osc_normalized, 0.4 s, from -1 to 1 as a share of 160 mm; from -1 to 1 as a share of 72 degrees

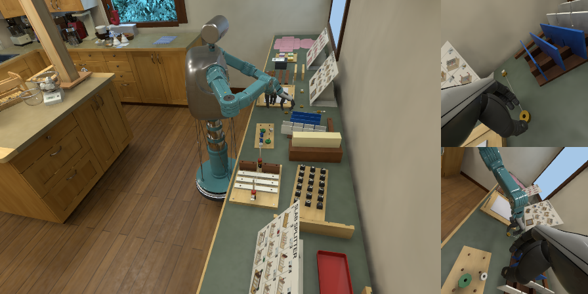R 360 -276 1074, 0 0 -100, 64 77 0, 33, tips 15 23 124, 21 71 125, 4 71 125. L 535 -78 900, 0 0 -100, -98 18 0, 35, tips 15 -22 124, 21 -72 125, 4 -72 125. Base. Camera -1 -1633 1893, 1 77 -63, 99 -9 -9

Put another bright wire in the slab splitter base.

[0.000, 0.000, 0.000, 0.000, 0.000, 0.000, 0.31, 0.000, 0.000, 0.000, 0.000, 0.000, 0.000, 0.000, 0.000, 0.000, 0.003, -0.005, -0.083, 0.000, 0.000, 0.000, 0.26, 0.000, 0.000, 0.000, 0.000, 0.000, 0.000, 0.000, 0.000, 0.000, 0.000, 0.000, 0.000]
